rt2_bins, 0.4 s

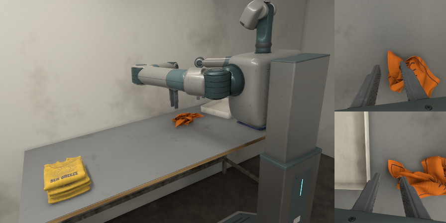R 714 -148 156, 0 0 -100, -11 99 0, 42. L 660 111 162, 0 0 -100, 100 0 0, 42. Base. Camera -636 835 665, 84 -43 -34, -48 -87 -8

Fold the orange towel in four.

0 124 126 105 128 128 94 163 128 128 128 128 128 128 172 128 128 128
